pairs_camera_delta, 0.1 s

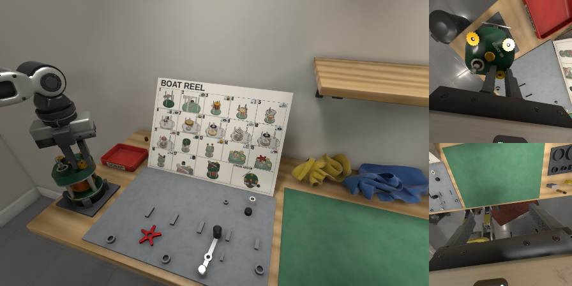R 396 5 199, 0 81 58, 97 13 -18, 110. L -334 47 526, 0 81 58, 90 -25 35, 19. Base. Head 13 36. Camera 482, 0 -81 -58

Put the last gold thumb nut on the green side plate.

R: position x=+0 y=-1 z=+0 | L: position x=+2 y=+1 z=+1 rotation rx=+0.0 ry=+22.4 rz=+16.0 grip=-19 | base forward=+0 left=+0 turn_left=+0.0
